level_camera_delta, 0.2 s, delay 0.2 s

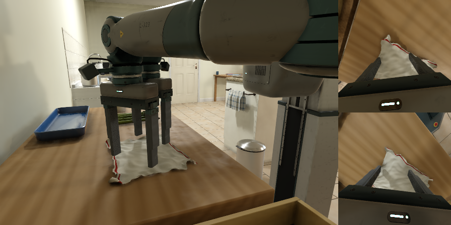R -56 206 553, 0 100 0, 78 0 -63, 100. L -87 207 427, 1 100 0, -84 1 54, 103. Base. Camera 235, 0 24 97, 100 2 0

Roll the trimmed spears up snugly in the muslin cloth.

R502503493500485500500 L499502507500506501500 B500500500
